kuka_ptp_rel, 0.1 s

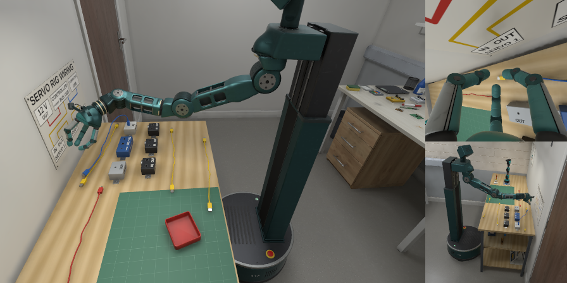R joints 3 60 40 68 -51 112, 800 112 147, 45 45 -77, -55 -54 -64, 28, tips 0 -22 152, 19 11 152, -19 11 152. Torso joints 534. Base. Camera 324 857 701, -6 -82 -57, -100 3 6

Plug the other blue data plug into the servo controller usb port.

PTP_REL {A1 -0.03, A2 0.11, A3 0.21, A4 -0.26, A5 -0.09, A6 0.41}
SET_torso({t1 -6.3})
